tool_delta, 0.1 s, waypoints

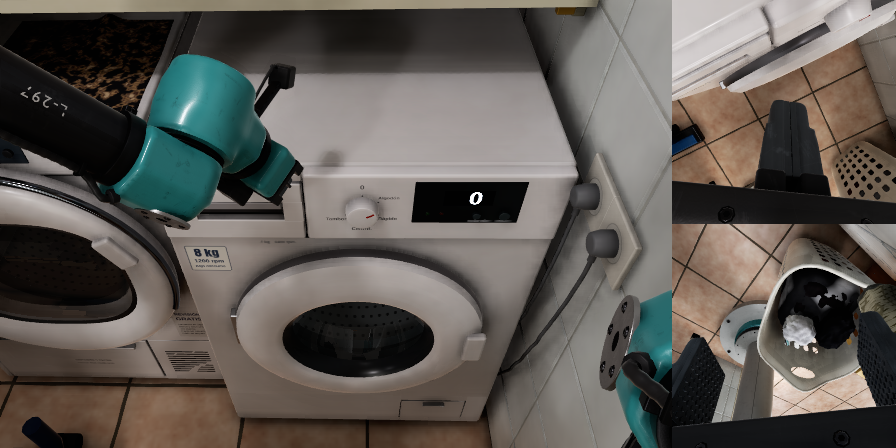R 238 448 105, 0 100 0, 73 0 -68, 94. L -87 488 497, 24 90 37, 79 4 -61, 0. Camera 1380, -2 75 66, 100 3 0

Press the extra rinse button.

R500500500 L515547530501519496500
